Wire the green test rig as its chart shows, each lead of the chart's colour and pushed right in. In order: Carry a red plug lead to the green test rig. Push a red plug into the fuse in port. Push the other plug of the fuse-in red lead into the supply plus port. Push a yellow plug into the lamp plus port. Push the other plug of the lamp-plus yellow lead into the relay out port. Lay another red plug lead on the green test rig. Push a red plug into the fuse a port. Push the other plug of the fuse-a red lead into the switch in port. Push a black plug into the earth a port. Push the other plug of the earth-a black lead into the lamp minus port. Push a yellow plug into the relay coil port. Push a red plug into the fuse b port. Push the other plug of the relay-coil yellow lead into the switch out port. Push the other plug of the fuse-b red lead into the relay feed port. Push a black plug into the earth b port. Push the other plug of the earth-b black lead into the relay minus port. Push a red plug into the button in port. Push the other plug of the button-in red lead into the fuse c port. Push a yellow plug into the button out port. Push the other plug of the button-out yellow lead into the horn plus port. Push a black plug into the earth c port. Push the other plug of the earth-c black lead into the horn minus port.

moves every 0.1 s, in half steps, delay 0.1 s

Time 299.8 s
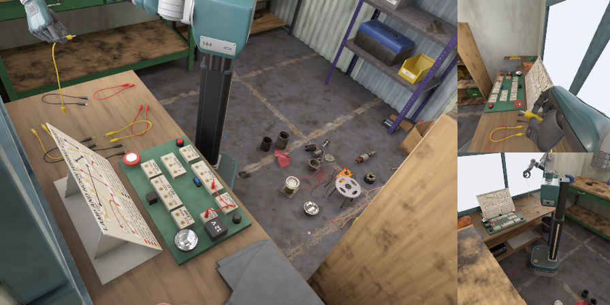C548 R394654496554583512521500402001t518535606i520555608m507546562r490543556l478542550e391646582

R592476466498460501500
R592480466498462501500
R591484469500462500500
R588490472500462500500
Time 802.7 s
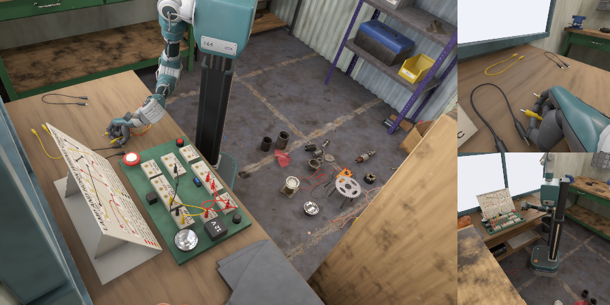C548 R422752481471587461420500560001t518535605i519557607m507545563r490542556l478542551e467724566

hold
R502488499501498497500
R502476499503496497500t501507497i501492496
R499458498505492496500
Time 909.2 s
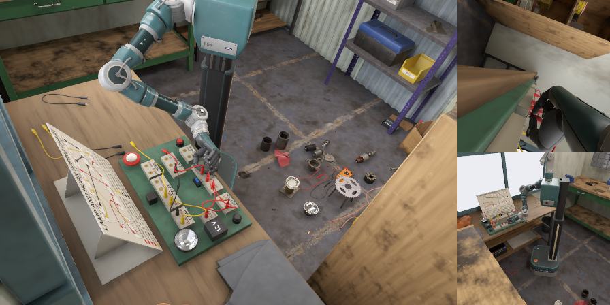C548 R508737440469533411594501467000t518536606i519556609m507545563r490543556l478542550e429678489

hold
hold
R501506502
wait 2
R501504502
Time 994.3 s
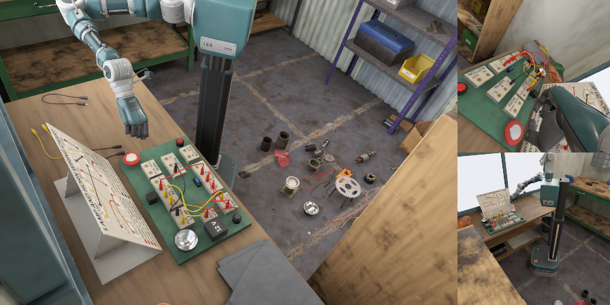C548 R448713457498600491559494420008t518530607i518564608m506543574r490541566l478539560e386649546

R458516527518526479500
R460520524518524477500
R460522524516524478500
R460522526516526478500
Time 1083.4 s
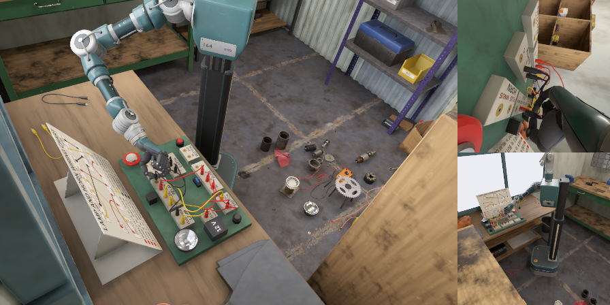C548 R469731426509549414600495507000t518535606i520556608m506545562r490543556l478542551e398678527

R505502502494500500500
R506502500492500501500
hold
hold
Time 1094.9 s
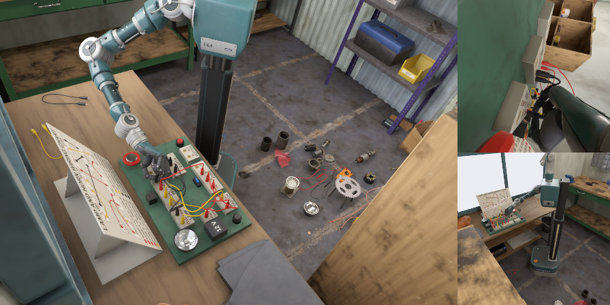C548 R470736426509545411600494507000t514537604i519556608m506545563r490543556l478542551e402688532

hold
hold
R501518502
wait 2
R500512500
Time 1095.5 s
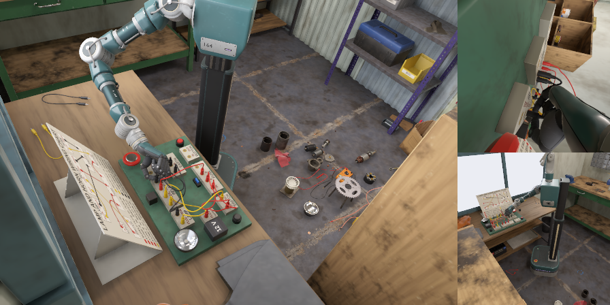C548 R470737426509545411600495507000t514537604i519556608m506545563r490543556l478542551e402688532

hold
hold
hold
R500514500
R500516500
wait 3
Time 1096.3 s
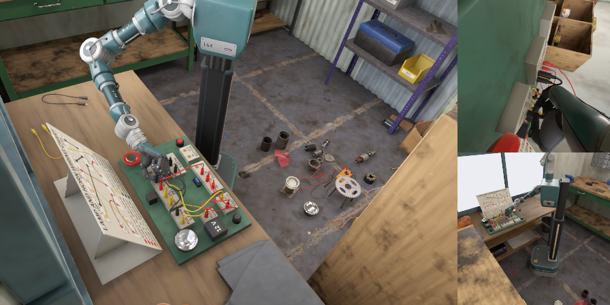C548 R470737426509545411600495507000t514537604i519556608m506545563r490543556l478542551e402688532

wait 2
R500514500
R500512500
R500510500
R498506501
hold
R499504503
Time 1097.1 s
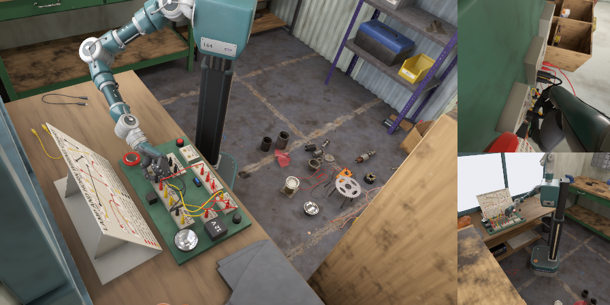C548 R469737426509545411600495507000t515537604i519557608m506545563r490543556l478542551e402688532

R501502502
R500500500
R500500500
R503498501
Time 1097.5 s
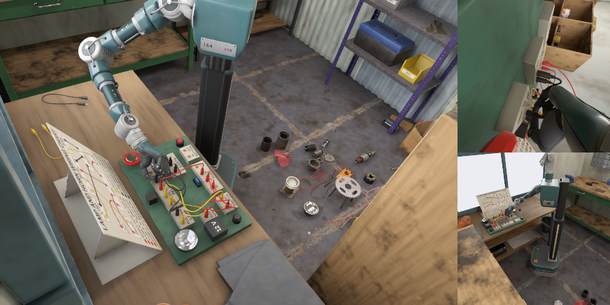C548 R469737427509545411600495507000t515537605i519556608m506545563r490543556l478542551e402687532

hold
hold
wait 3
R502496499
hold
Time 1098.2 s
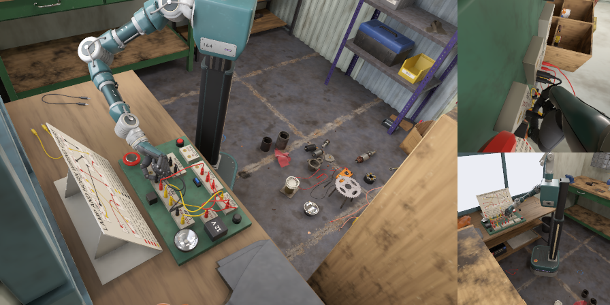C548 R470737427509545411600495507000t516537605i519556608m506545563r490543556l478542551e402687532

R502494499
hold
hold
R503496501
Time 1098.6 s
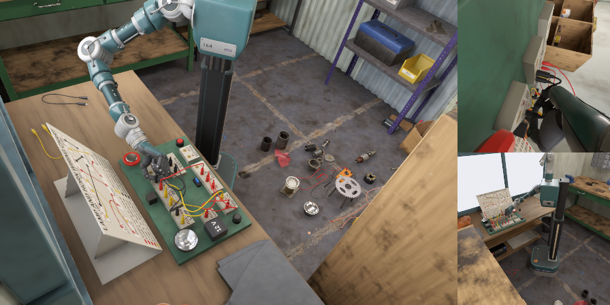C548 R469736426508545411600495507000t516537605i519556608m506545563r490543556l478542551e401687532

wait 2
R503498501t503513494i502486491
R503500501t502506497i501494495m500499504r500498504l501499503
Rt501497502i499504499m500499508r500497508l501497505
Rt501494501i498507499m500500508r500499505l500498504
Rt501493502i498507500m500500506r500500503
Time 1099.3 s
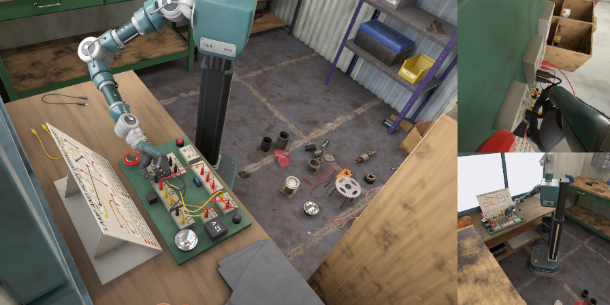C548 R469736426508545411600495507002t517535606i519559608m506544569r490540562l479540555e402687532

Rm500499504r500500502l500500502
Rt500499500m500500502r500499503
Rm500500502r500500502
R501498504r500500502l500500502
R501488510i500499500
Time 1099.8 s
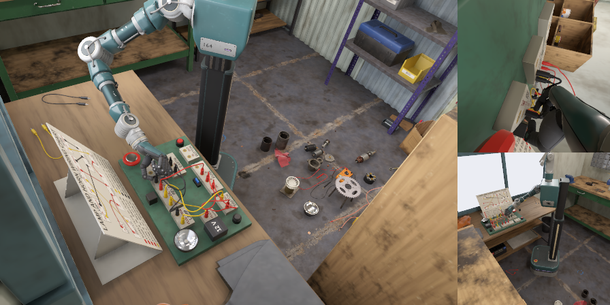C548 R469737426508545411600495507009t517530607i517565608m506544574r490540565l478539557e401687532

R503478514
R503472516503500501500
R500470513506500504500
R501468510508500504500
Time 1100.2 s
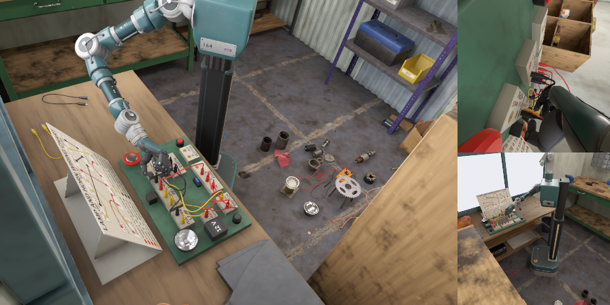C548 R469732429508546412600496507009t517530606i518564608m506544575r490540566l478539559e397679531

R501466510510500503500
R503466509510500505500
R502464506508500506500
R504464505508500506500
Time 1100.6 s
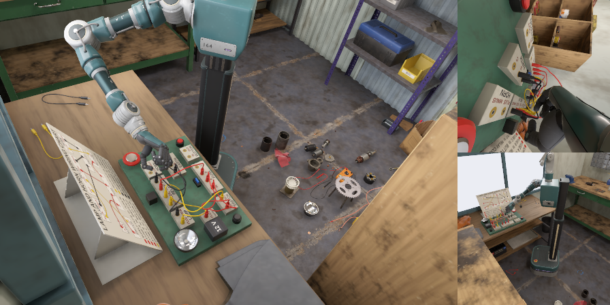C548 R469727431507551414600498507009t517530606i518564608m506544575r490540566l478539559e394667526

R503466508510500503500
R501476504
hold
hold
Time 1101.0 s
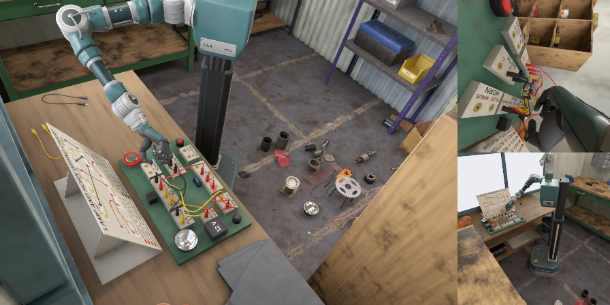C548 R469721431505556417600500506009t517530606i518564608m506544575r490540566l478539559e393653520

R503498501501500502500
hold
hold
R513486506504504499500
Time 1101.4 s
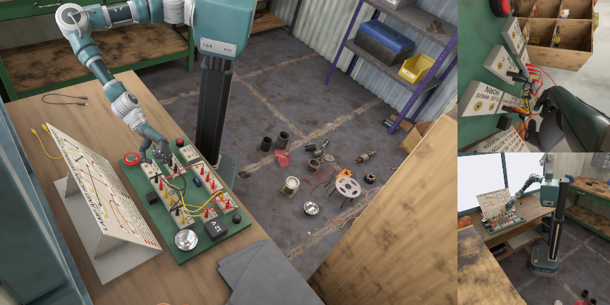C548 R468721431505556417600500506009t517530606i518564608m506544575r490540566l478539559e393651519

R522468509508508497500
R533450516512514498500
R537442523517518501500
R545436527521522499500e548374450
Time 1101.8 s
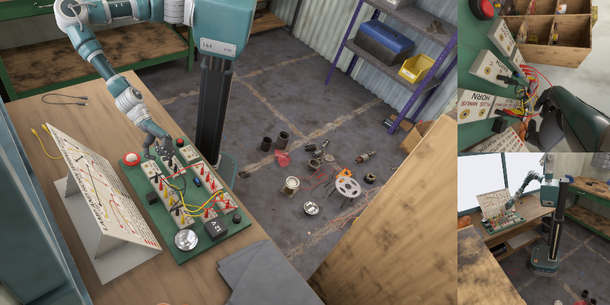C548 R472716433502560420600498501009t517530606i518564608m506544575r490540566l478539559e395639513

R555432530525528498500e555386458
R564442533527530497500e562408458
R569462536525532500500e564436453
R576482536522534497500e558476448
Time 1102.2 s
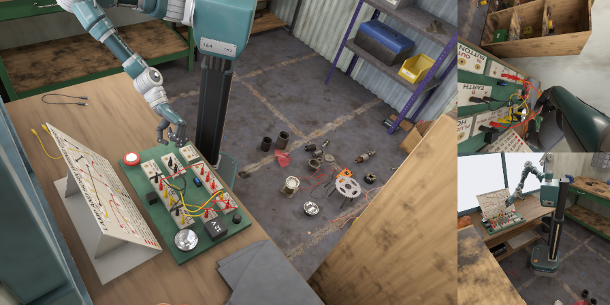C548 R482703439489572431599498483009t517530606i518564608m506544575r490540566l478539559e406615503

R578492537519536494500e550510443
R585496539516536490500e550534436
R593498538516536490500
R598504534516536492500
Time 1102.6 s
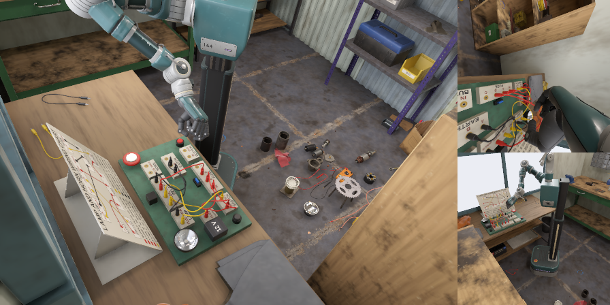C548 R497701447478581446591498459009t517530606i518564608m506544575r490540566l478539559e418614491

R598506528514538493500
R595510525514538491500e597546437
R592512522514538491500e589564446
R587516519512536492500
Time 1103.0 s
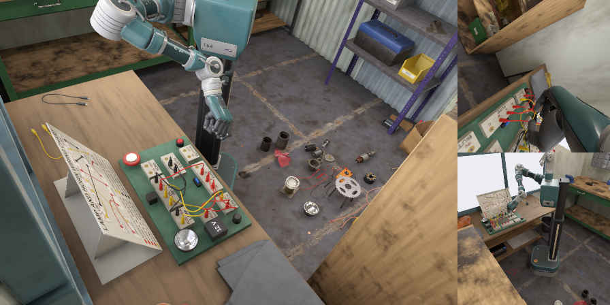C548 R516703453471588463577499436009t517530606i518564608m506544575r490540566l478539559e439620476

R585522515508534491500
R587534513505532490500e597570473
R589548512505532490500
R582558512506532492500e576644495
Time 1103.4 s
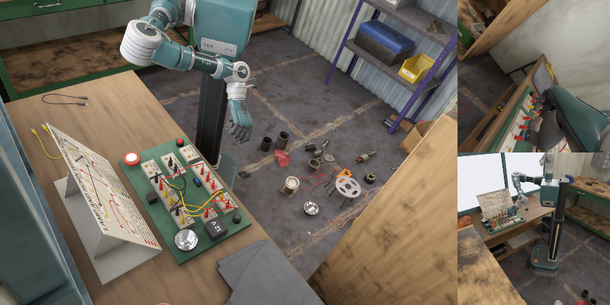C548 R536709457469593479556500417009t517530606i518564608m506544575r490540566l478539559e463638467

R575560510504530492500e561668511
R558556510504526492500e550648523
R544540506501518496500e541596526
R527526506499510498500
